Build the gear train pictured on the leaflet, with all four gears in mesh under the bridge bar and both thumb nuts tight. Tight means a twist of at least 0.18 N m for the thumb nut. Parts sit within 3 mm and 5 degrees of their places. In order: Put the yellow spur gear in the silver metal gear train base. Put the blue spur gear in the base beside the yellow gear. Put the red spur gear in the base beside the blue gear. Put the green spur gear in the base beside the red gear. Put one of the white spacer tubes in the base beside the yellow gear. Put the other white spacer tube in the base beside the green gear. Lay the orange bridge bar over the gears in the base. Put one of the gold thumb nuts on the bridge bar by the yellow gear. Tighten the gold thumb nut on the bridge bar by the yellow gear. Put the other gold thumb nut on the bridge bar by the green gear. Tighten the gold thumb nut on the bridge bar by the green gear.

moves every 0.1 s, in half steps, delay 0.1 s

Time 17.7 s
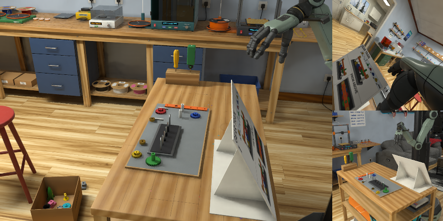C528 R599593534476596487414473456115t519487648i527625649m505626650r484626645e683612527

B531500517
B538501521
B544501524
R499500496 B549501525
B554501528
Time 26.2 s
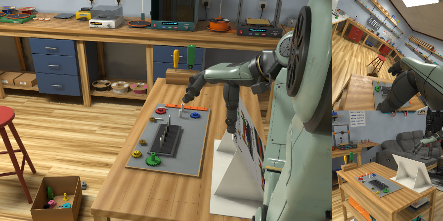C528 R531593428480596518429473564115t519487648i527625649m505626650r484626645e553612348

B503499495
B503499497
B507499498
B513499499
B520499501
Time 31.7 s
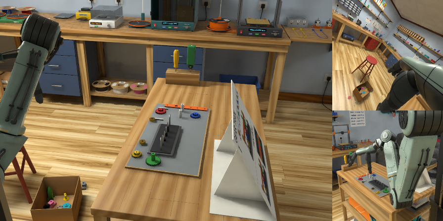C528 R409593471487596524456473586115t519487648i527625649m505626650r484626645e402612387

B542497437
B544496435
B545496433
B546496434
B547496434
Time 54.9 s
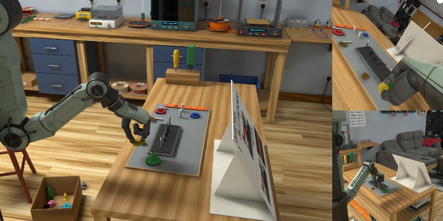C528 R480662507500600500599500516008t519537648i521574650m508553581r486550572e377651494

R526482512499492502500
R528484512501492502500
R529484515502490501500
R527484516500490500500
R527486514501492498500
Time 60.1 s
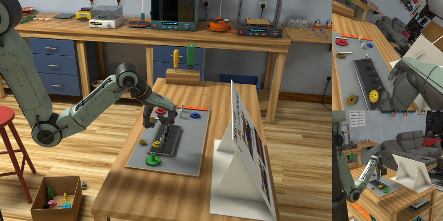C528 R500656517499600500593501537021t522527629i523583631m508552589r486549580e403648495

hold
Rt500502500i500498499m500500499r500500499
Rt500502500i500501500m500500501r500500501
Rt500501500i500501500m500500501r500500501
hold
Rt500498504i499504506
Rt500488514i497516516
Rt500475519i497531518
Rt500468514i499535509
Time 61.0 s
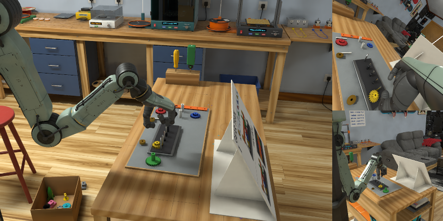C528 R500656517499600500593501537025t523526635i521589639m508552590r486549580e403648495

Rt498472505i500520502
Rt498483500
Rt498493498i500503499
Rt499497499
hold
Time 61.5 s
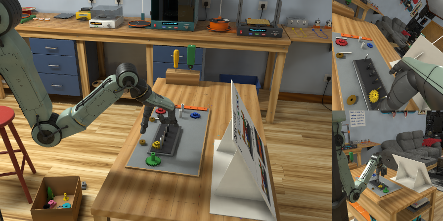C528 R500656517499600500593501537079t520489648i520623649m508552590r486549580e403648495

hold
Ri500504499
hold
R498500499500498500500t500508501i500497500
R498500499499494498500t500511501i500491501
R496500499495488494500t500512501i500489501
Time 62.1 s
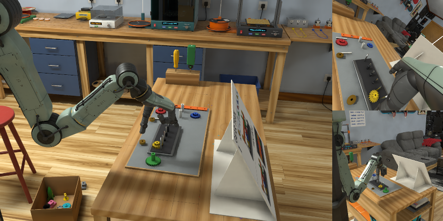C528 R500656517499600500593501537081t520487648i520624649m508552590r486549580e403648495

R496500501493484494500t500511500i500490500
R495502503493480494500t499511500i500490500
R495502503493480494500t499511500i500490500
R496500501493480494500t500511500i500490500
R494500500493480494500t500511500i500489500
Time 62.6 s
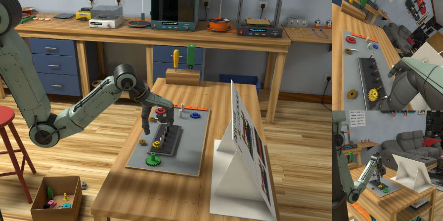C528 R499657517505600495586498550053t520507649i520606650m508552590r486549580e401649495

R494500500493480494500t500510500i500489500
R496502501493480494500t500509500i500489500
R496502501493480494500t500509500i500489500
R494502500493480494500t500509500i500489500
R494502500493480494500t500510500i501490500
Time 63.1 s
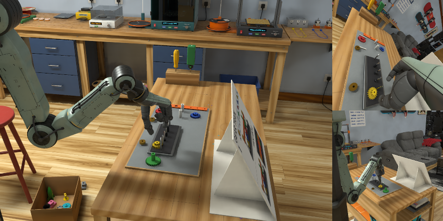C528 R497657517513599490573497568027t519524649i520587650m508552590r486549580e400649495

R496502501495480494500t500504500i500495500
R496500499493480494500t500504500i500497500
R494500498493480494500t500501500i500498500m500500499
R494500498493480494500t501505499i501494499m500500498r500500498
R496500501495482494500t500502500i500499500m500501500r501500500
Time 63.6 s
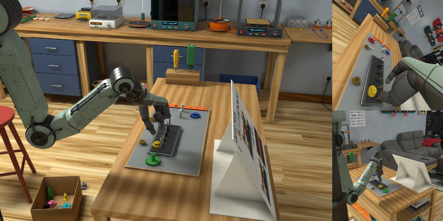C528 R496657516521597487559498581013t519533649i520578650m508552590r486549580e399649494

R498500501495486494500m500500501r500500501
R498502501497490497500r500500501
R498504499498494499500
R500506500
R500510500
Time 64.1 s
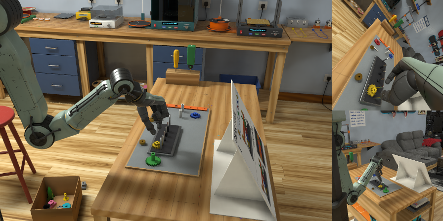C528 R495657516527595486548499588011t520534649i521577650m508552590r487549580e398649494

R500514500
R500514500
R500512500
R500510500
R498508501
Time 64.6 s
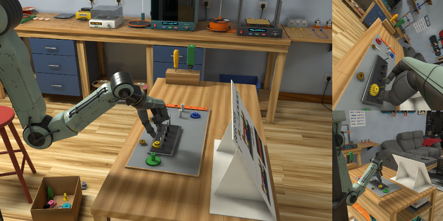C528 R495661516527595486548499588011t520534649i521577650m508552590r487549580e397650494

hold
R500502500
hold
hold
hold
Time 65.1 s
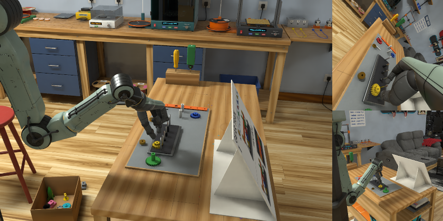C528 R495662516527595486548499588011t520534649i521577650m508552590r487549580e396650494

R500502500t500499500i500502500
R502506501
R502512499
R501516498
R501516498
R501514498
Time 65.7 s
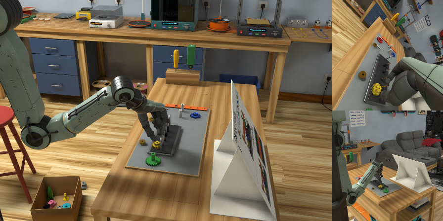C528 R496665516527595486548499588013t519534649i521579650m508552590r487549580e395650494

R500514500
R500514500
R500514500
R500514500
R500512500
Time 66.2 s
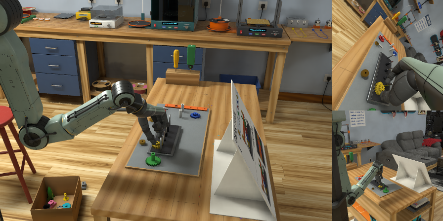C528 R496669516527595486548499588013t519533649i521579650m508552590r487549580e393650494

R500512500
R500510500
R499506502
R499504502
R500502500
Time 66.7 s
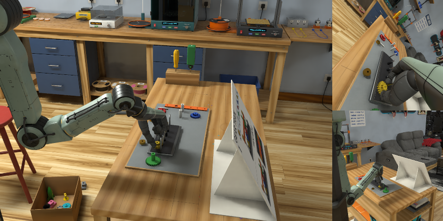C528 R496671516527595486548499588013t519533649i521579650m508552590r487549580e392650494

hold
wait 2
R498502499
R498504499
R500504500
R500504500
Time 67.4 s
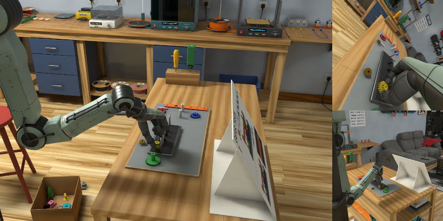C528 R496672516527595486548499588013t519533649i521579650m508552590r487549580e391650494

hold
R500502500
R500504500
Ri499500500
R500502500
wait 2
Rt500501500i500497500
Ri501495500
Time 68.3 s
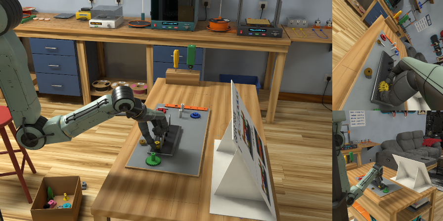C528 R496673516527595487548499588013t519533649i520578650m508552590r487549580e391650494

hold
R501502498i501494500
Rt500502500i500499500
Rt500506499i500496499m500500499r500500499
Rt501509498i501493498m500499496r500500496
Ri501493498
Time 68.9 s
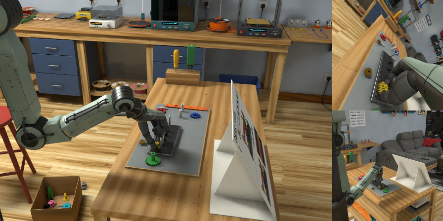C528 R496673516527595487548499588009t519535649i521575650m508552590r487549580e391650494

Rt501509498i501491498m500500496r500500496
Ri501492498m500500496r500500497
Rm500500496r500500497
Rm500500496r500500497
Rm500500496r500501497
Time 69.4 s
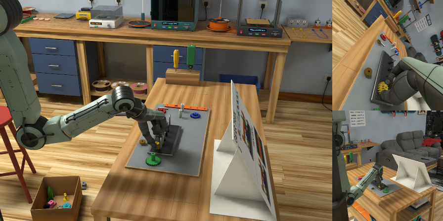C528 R496673516527595486548499588007t519536649i521573650m508552583r487549574e391650494

hold
Rm500500496r500501497
hold
R500498500t501507498i501494498m500501498r500501498
R498494499t501506498
